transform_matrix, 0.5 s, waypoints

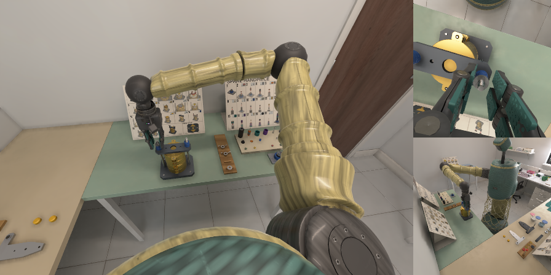R 623 -134 971, -1 0 -100, 43 90 -1, 28. Base. Head -33 44. Camera 119 -46 1449, 60 -40 -70, -55 -83 0
matrix: -0.905 0.426 -0.012 0.623 0.426 0.905 -0.002 -0.134 0.010 -0.007 -1.000 0.971; gripper: 0.028
base: 0.000 0.000 0.000
head: -0.584 0.768

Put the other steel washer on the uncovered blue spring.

matrix: -0.905 0.426 -0.011 0.611 0.426 0.905 -0.002 -0.152 0.009 -0.007 -1.000 1.023; gripper: 0.033
head: -0.581 0.768
